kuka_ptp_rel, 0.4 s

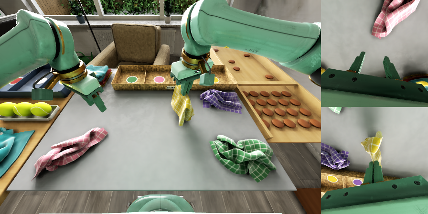R joints 113 28 -83 107 134 -120 96, 506 -90 931, 9 0 -100, -39 92 -4, 2. L joints 96 52 -65 122 145 -137 92, 458 227 912, 0 0 -100, 48 88 0, 50. Torso joints 181. Base. Head 0 52. Camera 216 0 1205, 62 0 -78, 0 -100 0

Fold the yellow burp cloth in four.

R: PTP_REL {A1 -1.61, A2 5.80, A3 4.61, A4 1.07, A5 -1.77, A6 -5.21, A7 -14.85}
R: GRIP(0.0)
